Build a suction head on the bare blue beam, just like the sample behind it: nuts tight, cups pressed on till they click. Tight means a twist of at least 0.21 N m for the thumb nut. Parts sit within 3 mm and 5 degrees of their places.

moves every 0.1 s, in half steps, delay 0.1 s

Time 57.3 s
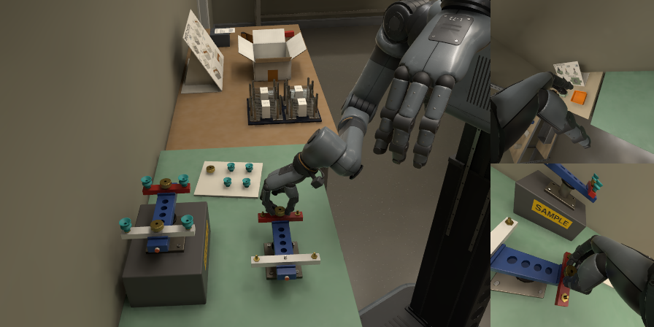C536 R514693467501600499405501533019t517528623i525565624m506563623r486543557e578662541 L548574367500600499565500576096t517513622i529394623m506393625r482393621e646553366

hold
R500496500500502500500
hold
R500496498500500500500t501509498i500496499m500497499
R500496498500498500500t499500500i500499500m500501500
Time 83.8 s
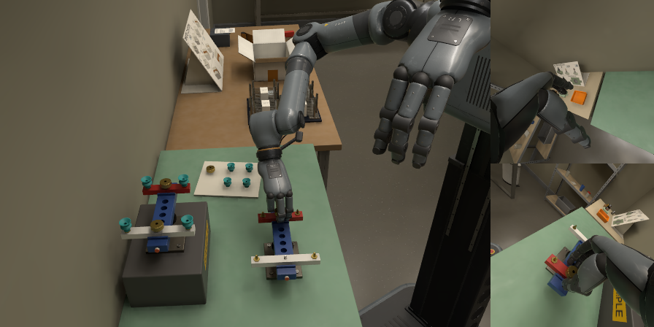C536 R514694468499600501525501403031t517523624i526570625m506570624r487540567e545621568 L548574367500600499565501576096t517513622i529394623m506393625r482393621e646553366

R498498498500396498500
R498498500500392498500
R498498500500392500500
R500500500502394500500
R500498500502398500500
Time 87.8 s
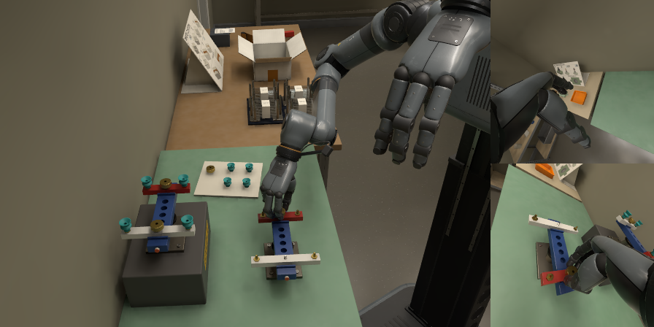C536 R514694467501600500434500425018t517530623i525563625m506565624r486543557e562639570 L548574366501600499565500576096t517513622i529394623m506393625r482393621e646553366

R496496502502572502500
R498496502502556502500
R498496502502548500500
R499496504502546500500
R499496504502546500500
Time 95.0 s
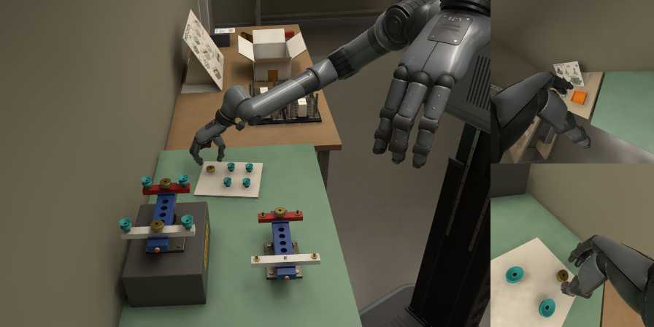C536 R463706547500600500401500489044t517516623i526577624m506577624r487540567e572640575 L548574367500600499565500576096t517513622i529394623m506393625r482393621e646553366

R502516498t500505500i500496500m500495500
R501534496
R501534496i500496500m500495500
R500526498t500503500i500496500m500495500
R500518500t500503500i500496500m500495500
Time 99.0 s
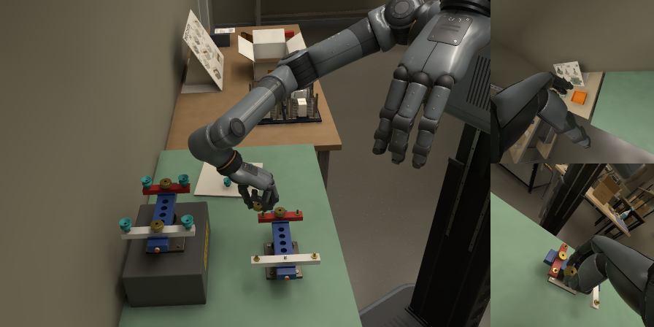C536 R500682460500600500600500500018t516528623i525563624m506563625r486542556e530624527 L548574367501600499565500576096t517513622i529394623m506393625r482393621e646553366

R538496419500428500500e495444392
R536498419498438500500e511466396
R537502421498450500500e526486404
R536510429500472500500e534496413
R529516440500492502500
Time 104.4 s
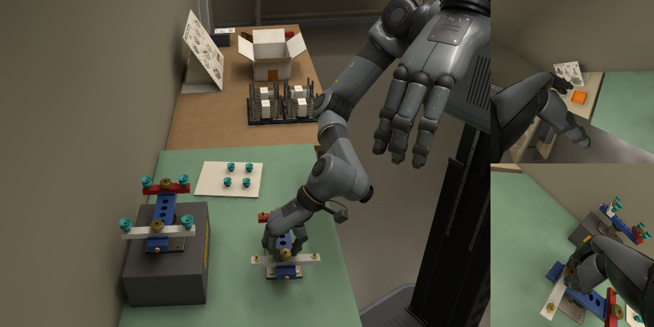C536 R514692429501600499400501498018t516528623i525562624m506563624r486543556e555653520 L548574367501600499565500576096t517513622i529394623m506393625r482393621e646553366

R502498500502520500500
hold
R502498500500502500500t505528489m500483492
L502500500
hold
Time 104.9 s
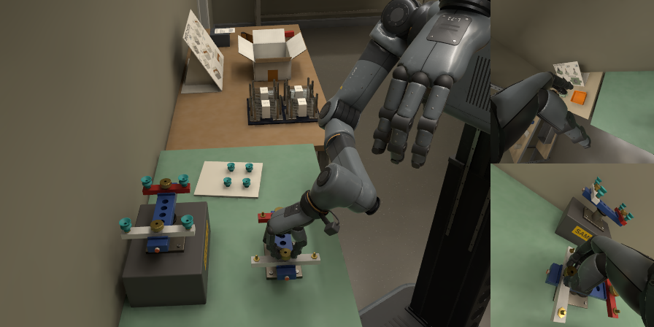C536 R514692429500600500402500521018t516528623i525562624m506563624r486543556e558653513 L548574367501600499566500576096t517513622i529394623m506393625r482393621e646553366

hold
hold
R502498498500498500500t503518495i499492497m500490496
R504498498500494500500t500503500i500499500m500498500
R504498498500484500500t500499500i500501500m500501500
R502498498500468500500t500499500i500501500m500501500
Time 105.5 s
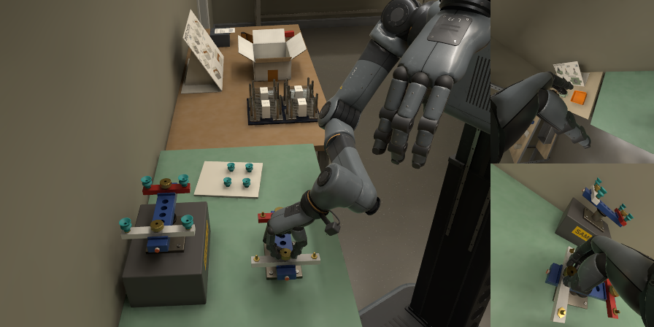C536 R514692429500600500402500519019t517528623i525563624m506563625r486543556e557653513 L548574367501600499565500576096t517513622i529394623m506393625r482393621e646553366

R502500500498440500500t500498499i500501499m500501499e475488560
R502500500498414500500t500498500i500502500m500502500
R504500501498402500500t500495500i501505500m500505499r500499503
R502500502498398500500t500497500i500505500m500505499r500498506e455458580
R500500502498398500500i500504500r500497507
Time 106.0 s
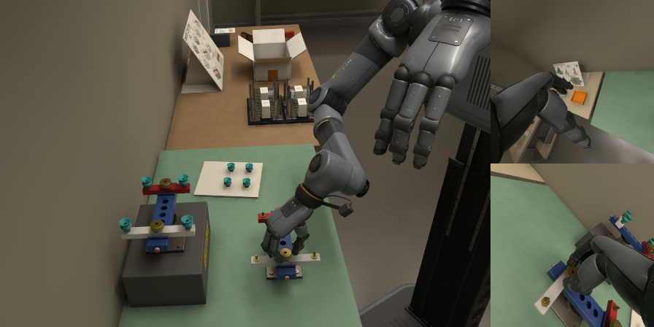C536 R514692429500600501409500458026t517524623i525567624m506568625r486543557e551649529 L548574367500600499565500576096t517513622i529394623m506393625r482393621e647553366

R500498502498398498500m500501500r500498506
R500500502498400498500r500499504
R498498502498402500500r500500503 L500500500
R499500504498406500500
R496500502500410498500
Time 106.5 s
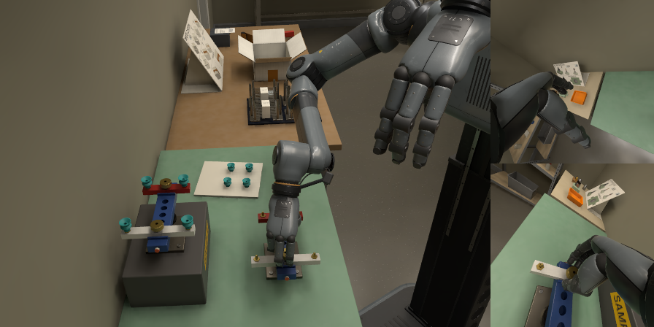C536 R515693430499600501481501402031t517522623i526570624m506571624r487540566e537632540 L548574367500600499565501576096t517513622i529394623m506393625r482393621e646553366

R496498500500412498500
R496496500500410498500
R498496500500406498500
R500498500500402498500
R500498498500398498500
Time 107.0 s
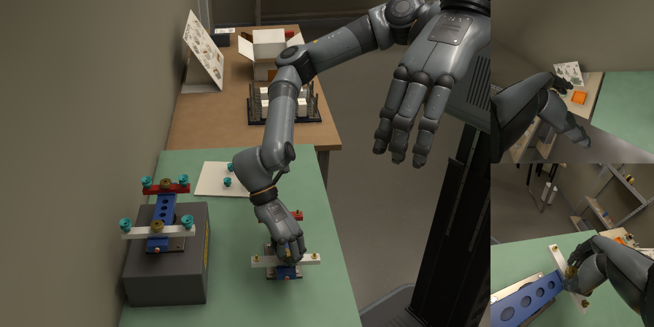C536 R514693430499600500561501421031t517522623i526571624m506571624r487540566e529622527 L548574367500600499565501576096t517513622i529394623m506393625r482393621e646553366

R500498498500398500500
R500498500500398500500
R500500502502398500500
R502500500502398500500
R502498500502398502500
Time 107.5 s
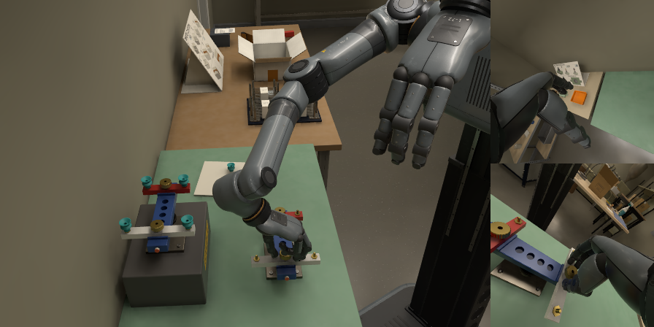C536 R513692430500600499600500504031t517522623i526571624m506571624r487540566e533619497 L548574367501600499565500576096t517513622i529394623m506393625r482393621e646553366

R500496502502420502500
R500496502502462502500
R500498502502490500500
hold
hold
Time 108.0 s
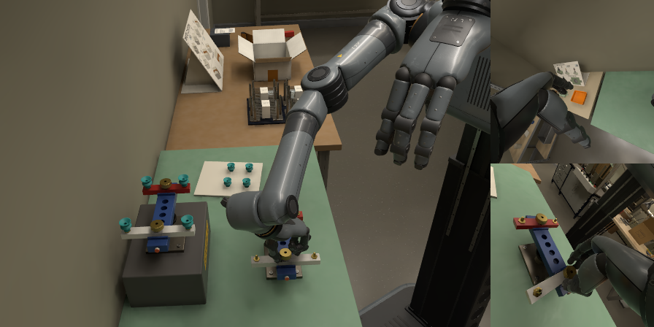C536 R513692430501600500583500556031t517522623i526571624m506571624r487540567e541617482 L548574366500600499565500576096t517513622i529394623m506393625r482393621e646553366

hold
R500498500t500504500i500496500m500496500
R500498500500502502500
R498498502m500496500
R498498502500504500500t500500501i500496500m500496500
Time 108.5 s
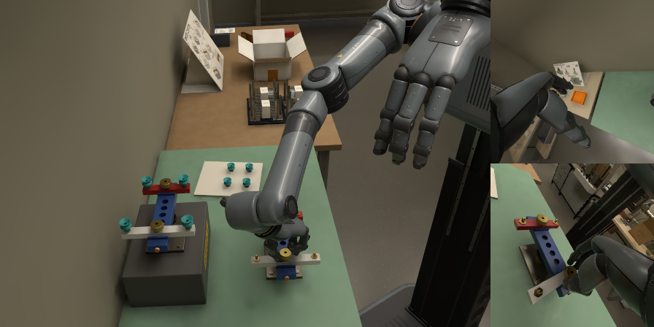C536 R513692430500600500583500555026t517525623i525568624m506568624r487540566e541617482 L548574366500600499565500576096t517513622i529394623m506393625r482393621e646553366

Rt500498500m500496500
R500500500500510500500t501503500i500499500m500499500e496494502
R502500500500546500500t502515497i500495499m500495498r500500498e476498531
R500500500502586500500t502517496i500495498m500494497r500500497
R500500502502604498500t501513497m500495498
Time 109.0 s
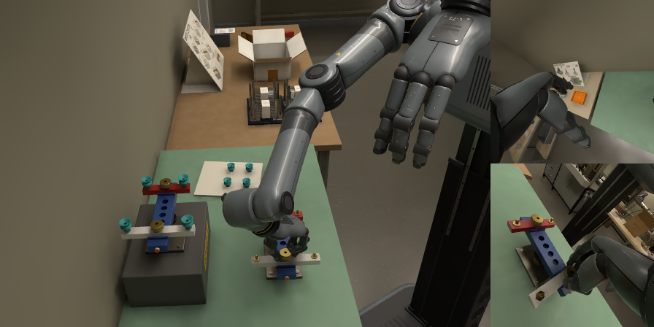C536 R513691430500600500591500541022t517526623i525565624m506564624r487540566e538616485 L548574366500600499565500576096t517513622i529394623m506393625r482393621e646553366

R500498504500606498500t501513496i500494498r500500497
R502498504500606500500t501514496i499493498m500495498r500500497e470520631
R502498502500606500500t502515496i499492498m500493498
R502498502500606498500t503517495i499490498m500491497r500500497
R502498502500606500500t503519494i499490497m500491496e497502609
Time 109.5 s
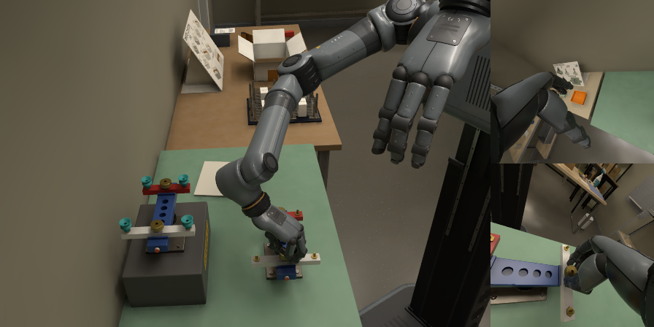C536 R513692430499600501585501447020t516528623i525565624m506564624r487540561e530621515 L548574367501600499565500576096t517513622i529394623m506393625r482393621e646553366

R502500502500602500500t503518494r500501497
R502500502498596498500t503516495i499491497m500492497e515514577
R502500502498590500500e530538561
R504498500498588500500r500501499
R504498500498592500500
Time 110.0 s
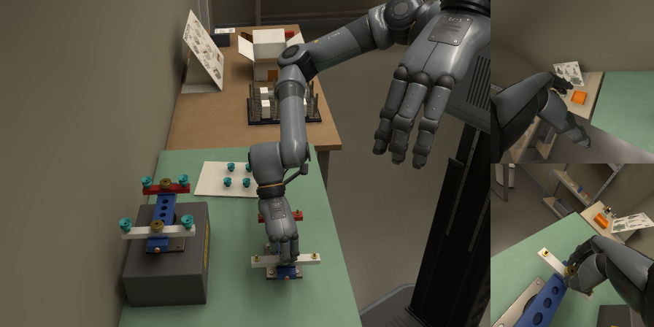C536 R513692430500600501509501400019t517529623i525565624m506564624r487541558e532625538 L548574367501600499565500576096t517513622i529394623m506393625r482393621e646553366

R502498500500600500500
R502498498500604500500
R500498498500606502500
R500498498502608502500
R500498498502608502500e547550420
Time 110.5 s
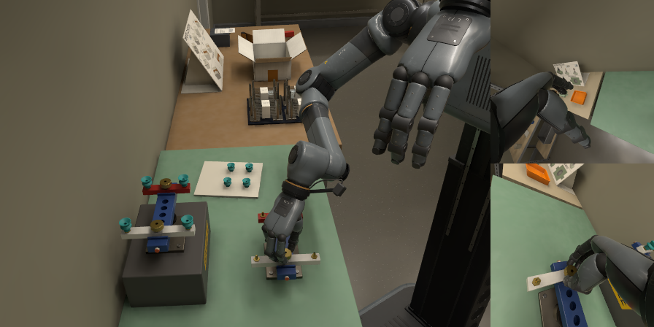C536 R514693430501600500426501432019t517529623i525565624m506564624r487542557e546644537 L548574367501600499565500576096t517513622i529394623m506393625r482393621e646553366

R498498498502608500500
R498498498502608500500
R500498498502590502500
R502498500502550502500e514500448
hold
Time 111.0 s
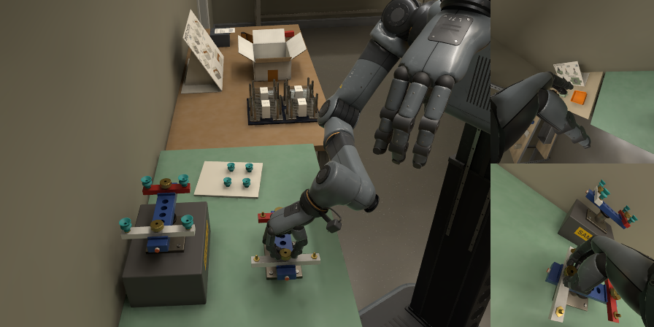C536 R514692429500600499402501521019t517528623i525564624m506563624r487542557e558654513 L548574367501600499565500576096t517513622i529394623m506393625r482393621e646553366

R500498500
hold
hold
R500498498500498500500t501514496i499493498m500495498r500501499
R500498498500494500500t500506498i500497499m500498499
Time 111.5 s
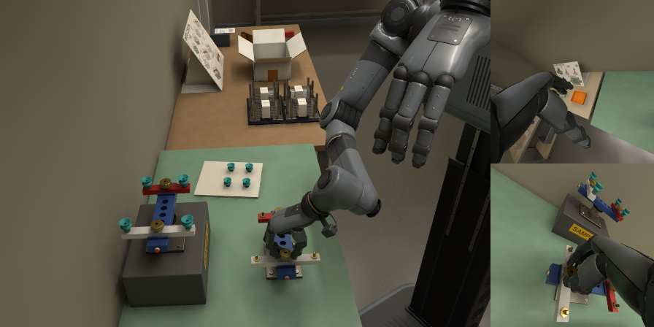C536 R514692429500600500404500527019t517528623i525564624m506563624r487542557e558653511 L548574367500600499565500576096t517513622i529394623m506393625r482393621e646553366

R502498498500484500500t500499500i500501500m500501500r500499500
R502498498500468500500t500499500i500501500r500499501
R502498498500438500500t500498500i500502500m500501500
R502498500498412500500t500498500i500502500m500502500
R502500502498400500500t500497500e459470594
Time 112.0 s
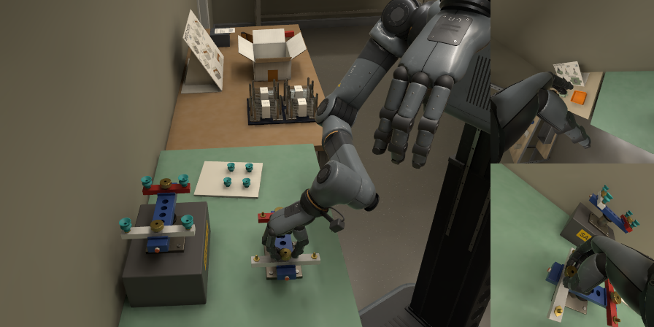C536 R514692429500600501400500500023t517526623i525566624m506566624r487542557e555652518 L548574367500600499565500576096t517513622i529394623m506393625r482393621e646553366

R502500504498398500500t500498500
R500500504498398500500t500499500
R502500502498398498500
R502500502498398498500
R500500502498398498500
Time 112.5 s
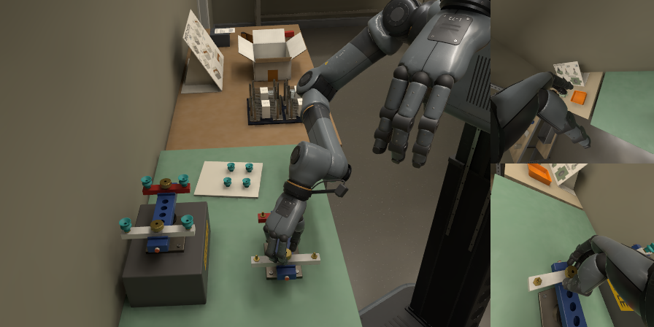C536 R515693429500600501442501418027t517524623i525568624m506568624r487542557e544641538 L548574367500600499565501576096t517513622i529394623m506393625r482393621e646553366

R498500502498404498500
R496500502498412500500
R496500502500414500500i500501500m500502500r500499504
R498500502500412498500t500499500i500502500r500499505
R500496500500408498500m500502500r500499506
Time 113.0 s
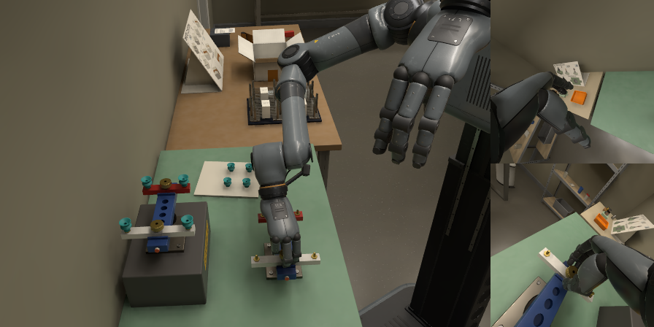C536 R514693430499600501526501403027t517524623i525568624m506568624r487542558e531623535 L548574367500600499565501576096t517513622i529394623m506393625r482393621e646553366

R500496498500402498500r500499505
R500498498500398498500i500501500
R500500500500398498500t500500501r500500502
R500500500502398500500r500500501
R502498500502396500500m500501500r500500501
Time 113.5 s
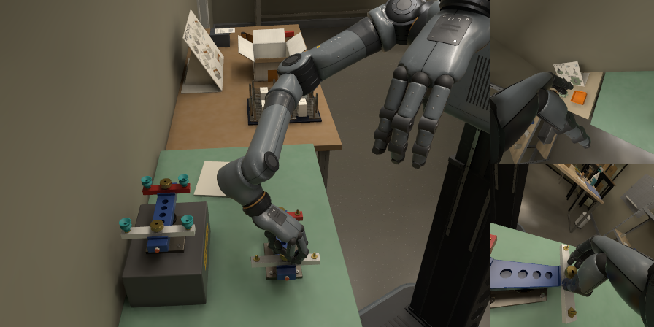C536 R513693430500600499592500461030t517523623i526570624m506570624r487540565e530621511 L548574367501600499565501576096t517513622i529394623m506393625r482393621e646553366

R502498500502396500500
R500498502502396502500
R500498502502412502500
R502498502502452500500
hold
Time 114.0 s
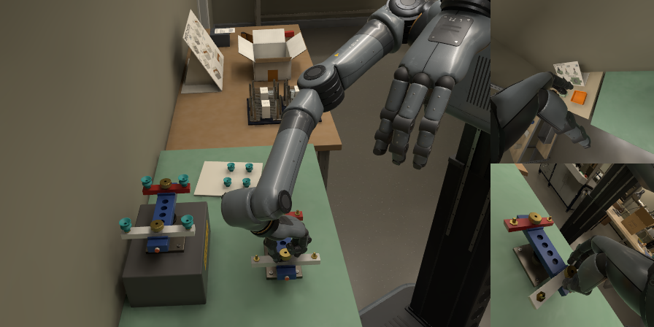C536 R513692430500600499586500550031t517523624i526570624m506571624r487540566e540617483 L548574366501600499565500576096t517513622i529394623m506393625r482393621e646553366

hold
R498500502502500502500
R500500500
hold
hold
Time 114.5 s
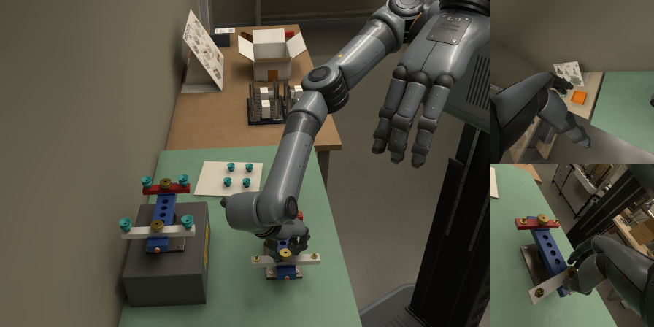C536 R513692430500600500583500556031t517523624i526570624m506571624r487540566e541617482 L548574367501600499565500576096t517513622i529394623m506393625r482393621e646553366

R500498500500502500500t500503500m500499501
R498496502t500506500i500497501m500496501
R496498502500502500500m500495500
R500500500500502500500t500501499i500496500m500494499
R502500500500504500500t501503499i500499499m500499499
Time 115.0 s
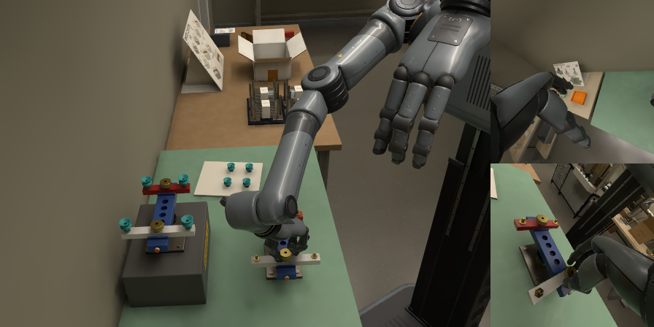C536 R513692430500600500584500555025t516526624i525568625m506568625r487540566e541616482 L548574367501600499565500576096t517513622i529394623m506393625r482393621e646553366

R502498502500512500500t501508498i500497499m500498499r500500499
R500498502500546500500t501516496i500494498m500495498r500500497e474498535
R500500502500584500500t502524492i499490497m500491496
R502500504500602498500t503527491i499489497m500490496r500500497
R502498504500606498500t504525492r500500497e458520620
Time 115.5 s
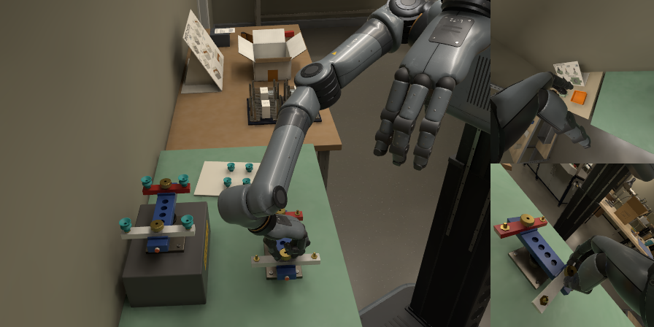C536 R513692430499600500597501524019t516529623i525565624m506564623r487540564e536617490 L548574366500600499565500576096t517513622i529394623m506393625r482393621e646553366

R502498502500608498500t504523492m500491497r500500497
R504498501500606498500t504521493i499490497m500491497r500500497
R504498501500606498500t504519494i499491498m500492497r500500497
R504498501500606500500t504518495i499492498e495500607
R504498501500602500500t504516495m500493498r500501498
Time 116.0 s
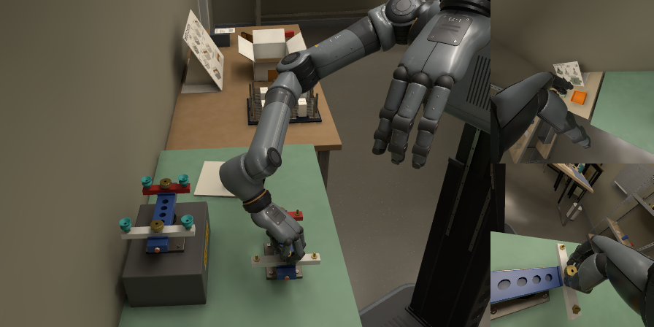C536 R513692430500600501573501432019t516530623i525565624m506564624r487540560e530622521 L548574367501600499565500576096t517513622i529394623m506393625r482393621e646553366

R504500501500596498500t503515496i499493498m500494498e515514575
R504500500500592498500t502514496m500495498r500501499e529540559
R504498500498590500500t502513496r500501499
R504498500498590500500i499493498r500501499
R504498498500598500500r500501499
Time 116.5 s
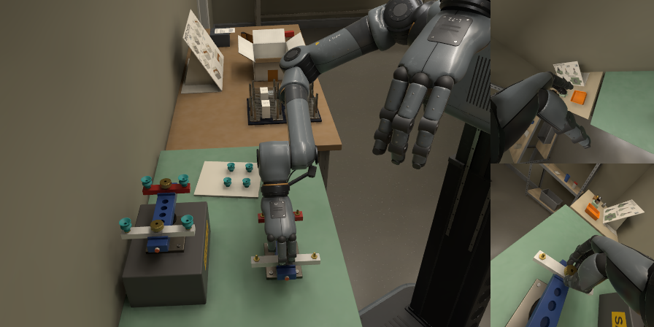C536 R513693430501600501492501400019t516530623i525566624m506565624r487541557e534628540 L548574367501600499565500576096t517513622i529394623m506393625r482393621e646553366

R502498498500604502500
R500498498500608502500
R500498498500608502500t502515496i499492498m500494498r500501500
R500498496502608502500
R498498496502608500500e541536406
